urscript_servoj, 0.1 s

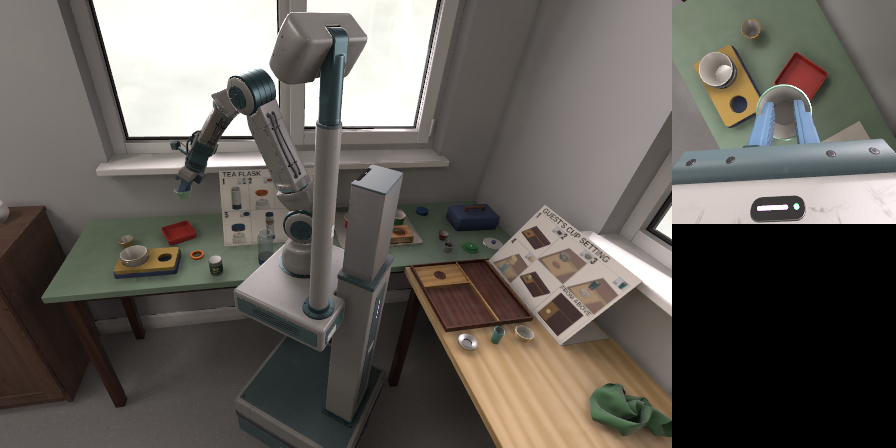R joints -19 18 -28 120 -127 -23 -66, 578 -10 254, 49 12 -86, 25 -97 1, 22. Torso joints 500. Base. Camera -393 771 917, 34 -75 -56, -89 -46 7
servoj([-0.3309, 0.3137, -0.4867, 2.0988, -2.2196, -0.3963, -1.1503])
rq_move(205)
set_torso([0.500])
set_base([0.000, 0.000, 0.0000])

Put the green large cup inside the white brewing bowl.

servoj([-0.2866, 0.4263, -0.3100, 2.0629, -2.0365, -0.3283, -1.3327])
rq_move(193)
set_base([0.000, 0.000, -0.0001])
